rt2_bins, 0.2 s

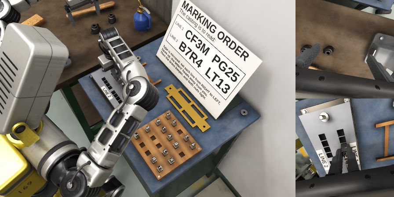R 441 65 60, 0 0 -100, 97 -24 0, 12. L 518 323 164, 0 0 -100, -97 23 0, 110. Base. Camera 52 -487 912, 38 37 -85, 67 -74 -2

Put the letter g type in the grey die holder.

0 128 128 124 128 128 128 255 128 128 128 128 128 128 0 128 128 128
